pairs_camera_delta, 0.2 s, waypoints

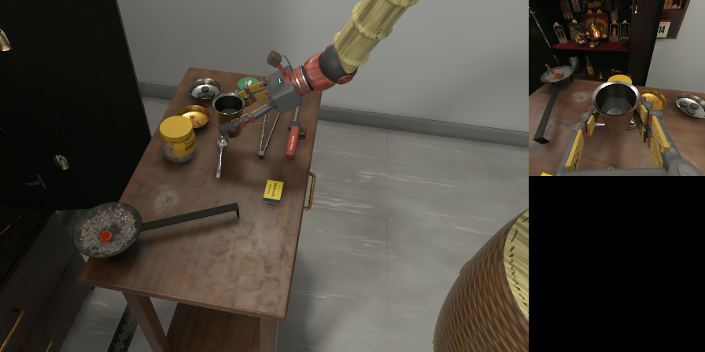R -84 -139 995, -87 35 34, -5 -75 66, 60. Camera 1689, 1 -66 -75

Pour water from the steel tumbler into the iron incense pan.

position x=-13 y=+37 z=-38 rotation rx=-0.9 ry=-3.3 rz=-3.8 grip=-19
